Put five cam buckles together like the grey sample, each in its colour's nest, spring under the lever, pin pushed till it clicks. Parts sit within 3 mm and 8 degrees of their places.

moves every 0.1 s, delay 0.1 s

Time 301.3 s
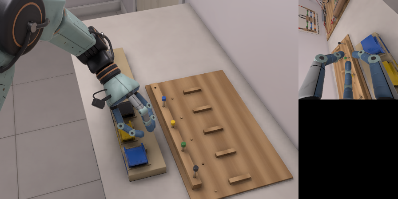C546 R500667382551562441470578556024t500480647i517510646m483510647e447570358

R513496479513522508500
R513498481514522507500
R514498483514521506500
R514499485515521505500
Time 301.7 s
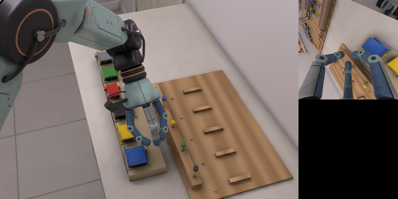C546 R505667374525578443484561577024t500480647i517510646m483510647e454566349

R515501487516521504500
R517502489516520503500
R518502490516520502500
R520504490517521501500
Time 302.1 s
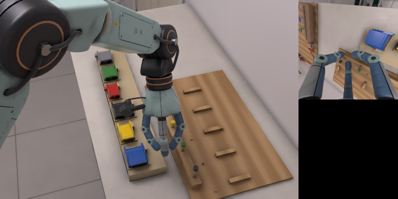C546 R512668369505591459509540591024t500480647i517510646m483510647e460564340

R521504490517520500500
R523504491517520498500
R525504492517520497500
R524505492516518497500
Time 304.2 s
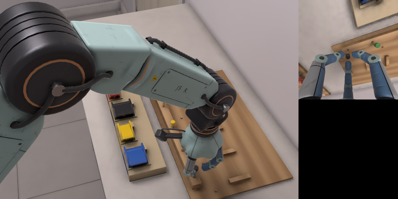C546 R529679364500600500554500584024t500480647i517510646m483510647e470564327

R500504500
R500503500
hold
hold
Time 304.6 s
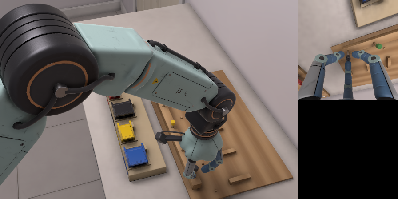C546 R530680364500600500554500584024t500480647i517510646m483510647e470565328

hold
Rt500505500i496498500m505497500
hold
Rt500505500i496498500m505497500
Rt500505500i496497500m505497500
Rt500505500i496497500m505497500
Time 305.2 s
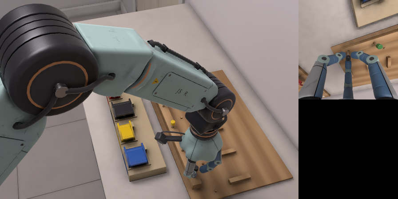C546 R529680364500600500554500584013t500486647i513508647m488507647e470565328

Rt500505500i496497500m505497500
Rt500502499i497498498m504498498
Rt500505496i492496495m508495494
Rt500508495i488493493m512493492
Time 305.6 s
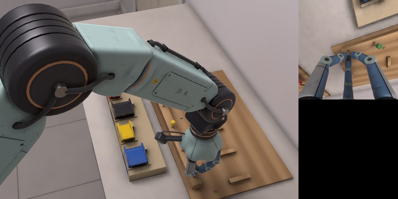C546 R529680364500600500554500584009t500488647i512507647m490506647e470565328

hold
Ri489494494m511494494
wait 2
R500499501
R500497501
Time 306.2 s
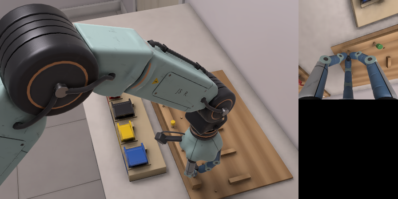C546 R529680364500600500554500584008t500488646i511506646m490505647e470565328

R500495500
R500493500
R500492500
R500491500
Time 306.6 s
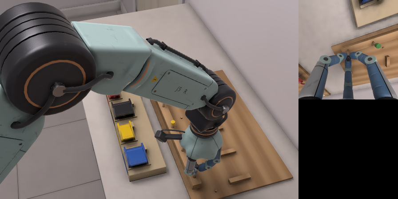C546 R529678364500600500554500584008t500488646i511506646m490505647e469564327

R500491500
R500492500
R499492500499500500500
R498491501499499500500
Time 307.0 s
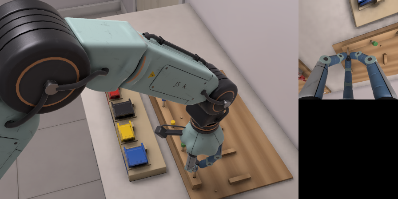C546 R529674364500600500554500584008t500488646i511506646m490505647e468562326

R494490501497497501500
R489490501495495502500
R482491502492492503500
R477491503489489504500
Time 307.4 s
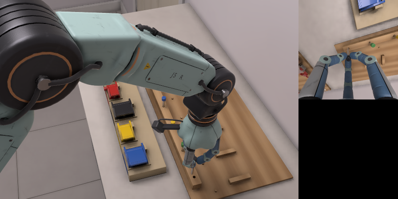C546 R526670364499600494549506587008t500488646i511506646m490505647e465561328

R475490503487488504500
R475490502487488504500
R476491502487488504500
R477492502486488503500
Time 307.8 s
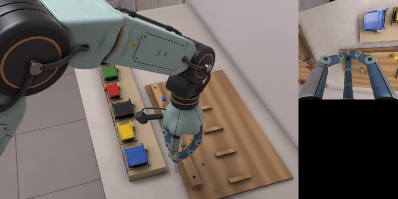C546 R515666364496597475532525592008t500488646i511506646m490505647e461560332

R478493502486487502500
R479494501487487502500
R481494501487487501500
R483495501487486500500
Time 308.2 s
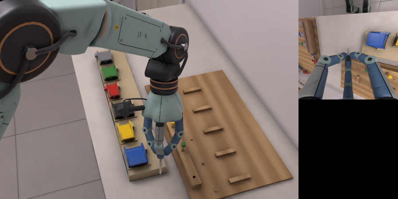C546 R506662364500590456513543589008t500488646i511506646m490505647e456560337

R485497501487486500500
R486499502487487500500
R487500502488487499500
R487501502488486498500
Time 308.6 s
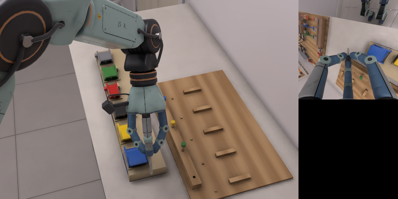C546 R499661365511580441496560580008t500488646i511506646m490505647e453561343

R488502503488486497500
R489503505488486496500
R490504506489486496500
R491505507490486496500
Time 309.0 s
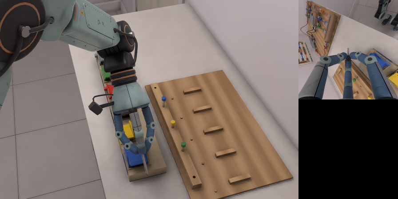C546 R495661366529567432483573566008t500488646i511506646m490505647e448563349

R491506507490485496500
R491506508490485495500
R491507510491485495500
R491507512491485495500
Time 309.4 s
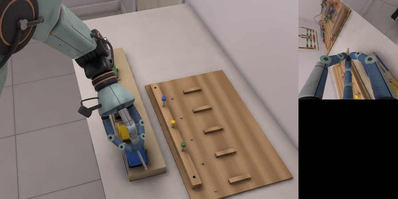C546 R492664369549554432476584549008t500488646i511506646m490505647e444566356

R491507514492485494500
R491508514493485494500
R490509515493484494500
R490509517494484493500
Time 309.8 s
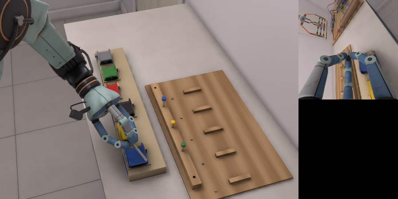C546 R488666376568541440474591533008t500488646i511506646m490505647e438571364

R489510519494484493500
R488510520494484493500
R486510520495483493500
R485510519496483494500
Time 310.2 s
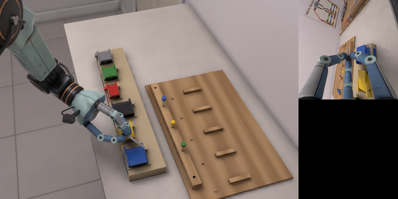C546 R483670384585528455478596518008t500488646i511506646m490505647e431577371

R484510520496483494500
R482510521496483493500
R481510522497483493500
R480510522498483494500
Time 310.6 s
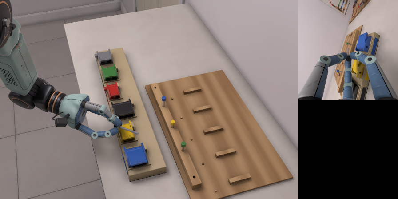C546 R476674394596517477484598508008t500488646i511506646m490505647e423584377

R477510521498483494500i489493493m510495494
R474511521498482494500
R472511520499482494500
R472510519499482495500
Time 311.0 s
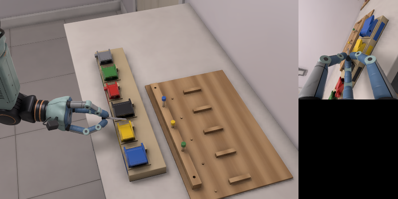C546 R466679404600508503492600502008t500488646i511506646m490505646e414591382

R474509518499484495500
R478509517500486496500
R486511513500490497500
R493512508500493498500
